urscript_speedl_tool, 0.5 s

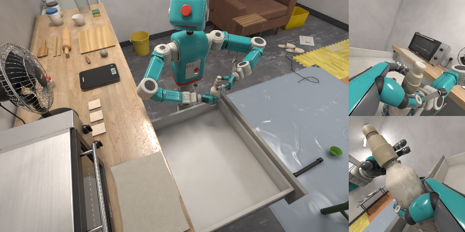R 180 658 677, 80 6 60, 60 -6 -80, 16, tips 13 14 79, 15 45 81, 1 36 80, -8 40 80, -18 48 72. L 167 584 662, -98 18 -3, -3 0 100, 48, tips 10 -2 82, 16 -60 83, 4 -60 83, -6 -27 43, -14 -25 39. Camera 1588, -4 77 63, 100 6 0

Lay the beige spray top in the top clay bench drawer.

speedl(in_tool([0.000, 0.000, 0.000, 0.00, 0.00, 0.00]), a=5) # right
rq_move(248) # right
set_thumb([0.000, 0.000, 0.000]) # right
set_index([0.000, 0.000, 0.000]) # right
set_middle([0.000, 0.000, 0.000]) # right
set_ring([0.000, 0.000, 0.000]) # right
set_little([0.000, 0.000, 0.000]) # right
speedl(in_tool([-0.002, 0.003, 0.000, 0.00, 0.00, 0.00]), a=5) # left
rq_move(145) # left
set_thumb([0.000, -0.013, 0.000]) # left
set_index([0.000, 0.016, 0.000]) # left
set_middle([0.000, 0.016, 0.000]) # left
set_ring([0.000, 0.000, 0.000]) # left
set_little([0.000, 0.000, 0.000]) # left
